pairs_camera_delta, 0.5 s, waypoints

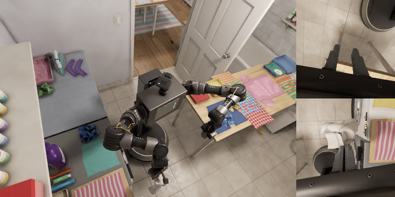R 53 470 1016, -4 71 70, -80 40 -45, 2. L 447 299 1345, -9 56 82, -48 -75 46, 28. Base. Camera 2238, 9 -56 -83

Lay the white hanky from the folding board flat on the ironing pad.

R: position x=-1 y=+2 z=-1 rotation rx=+0.1 ry=+0.1 rz=+0.0 grip=+1 | L: position x=-1 y=+2 z=-2 rotation rx=+0.2 ry=+0.0 rz=+0.0 | base forward=-21 left=+0 turn_left=+1.0
